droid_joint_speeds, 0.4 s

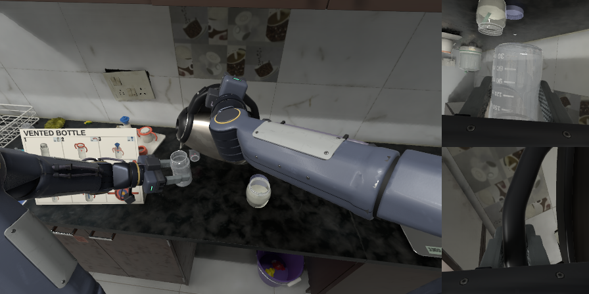R joints -57 22 -12 99 72 -40 -145, 543 62 486, 98 17 -12, -17 28 -94, 23. L joints 8 16 -17 120 -105 -56 41, 464 183 240, 53 -76 -38, 82 57 0, 56. Torso joints 579. Base. Head 7 43. Camera 56 11 738, 72 9 -68, 12 -99 0

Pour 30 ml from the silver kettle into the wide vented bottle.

[0.00, 0.00, 0.00, 0.00, 0.00, 0.00, 0.00, 0.99, 0.00, 0.00, 0.00, 0.00, 0.00, 0.00, 0.00, 0.58, 0.000, 0.000, 0.000, 0.000, 0.00, 0.00]
